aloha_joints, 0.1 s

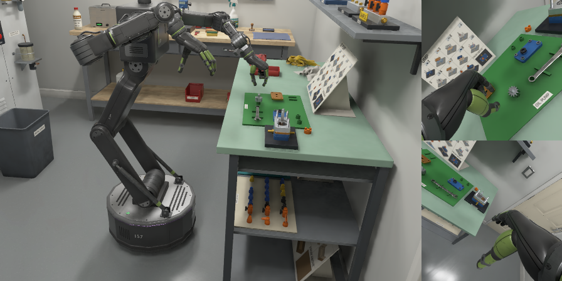R joints 112 106 -86 123 -93 79 -163, 342 -451 1137, 1 -1 -100, 100 0 1, 96, tips 15 -12 123, 21 106 124, 4 106 125, -13 107 122, -28 104 102. L joints 84 22 -97 91 45 -62 70, 574 19 960, 8 0 -100, -97 21 -8, 15, tips 15 -26 125, 15 -68 126, 7 -43 74, -10 -40 66, -22 -39 59. Torso joints 475. Base. Camera 559 -1708 1489, -11 89 -44, 99 14 2
[1.466, 0.391, -1.701, 1.590, 0.779, -1.080, 1.229, 0.16, 0.015, -0.026, 0.125, 0.015, -0.068, 0.126, 0.007, -0.043, 0.074, -0.010, -0.040, 0.066, -0.022, -0.039, 0.059, 1.959, 1.850, -1.501, 2.150, -1.620, 1.376, -2.841, 1.00, 0.015, -0.012, 0.123, 0.021, 0.106, 0.124, 0.004, 0.106, 0.125, -0.013, 0.107, 0.122, -0.028, 0.104, 0.102, 0.475, 0.000, 0.000, 0.000]

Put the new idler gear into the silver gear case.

[1.464, 0.311, -1.699, 1.529, 0.806, -1.067, 1.201, 0.15, 0.015, -0.025, 0.125, 0.015, -0.068, 0.125, 0.007, -0.044, 0.074, -0.010, -0.040, 0.066, -0.021, -0.039, 0.059, 1.959, 1.851, -1.502, 2.153, -1.621, 1.375, -2.838, 1.00, 0.015, -0.012, 0.123, 0.021, 0.106, 0.124, 0.004, 0.106, 0.125, -0.013, 0.107, 0.122, -0.028, 0.104, 0.102, 0.476, 0.000, 0.000, 0.000]
